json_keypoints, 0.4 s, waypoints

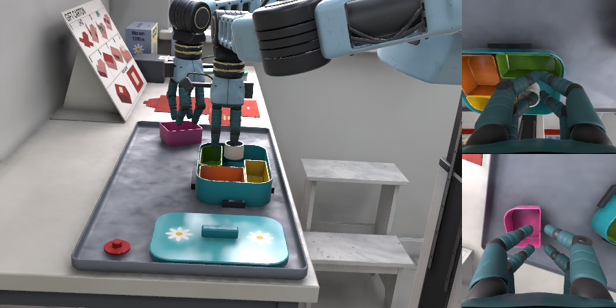R 488 -221 75, 2 -3 -100, -39 92 -4, 16, tips 19 -16 131, 19 16 131, -19 16 131, -19 -15 131. L 402 -79 70, 0 0 -100, -2 -100 0, 0, tips 19 6 130, 19 -4 130, -19 -6 131, -19 7 131. Base. Camera 447 908 422, -6 -93 -36, -100 4 6
{"right": {"points": [485.9, -217.2, 195.1, 495.3, -237.5, 75.8, 481.5, -204.7, 74.5], "thumb": [18.5, -16.0, 130.7], "index": [18.6, 15.7, 131.1], "middle": [-18.6, 15.6, 130.9], "ring": [-18.6, -15.4, 131.0]}, "left": {"points": [402.7, -79.3, 190.1, 402.1, -88.9, 70.1, 402.5, -68.9, 70.1], "thumb": [18.6, 6.2, 129.8], "index": [18.6, -3.9, 130.3], "middle": [-18.6, -5.9, 130.9], "ring": [-18.6, 6.7, 131.0]}, "base": [0.0, 0.0, 0.000]}

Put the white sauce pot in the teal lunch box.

{"right": {"points": [485.7, -216.4, 194.9, 495.1, -236.7, 75.7, 481.3, -204.0, 74.3], "thumb": [18.5, -16.2, 130.6], "index": [18.6, 15.2, 131.2], "middle": [-18.6, 15.5, 131.1], "ring": [-18.6, -15.5, 130.9]}, "left": {"points": [402.7, -76.5, 165.0, 402.1, -86.0, 45.0, 402.5, -66.0, 45.1], "thumb": [18.6, -7.7, 122.7], "index": [18.6, 19.6, 115.8], "middle": [-18.6, 18.7, 115.8], "ring": [-18.6, -18.1, 116.3]}, "base": [0.1, 0.1, 0.000]}
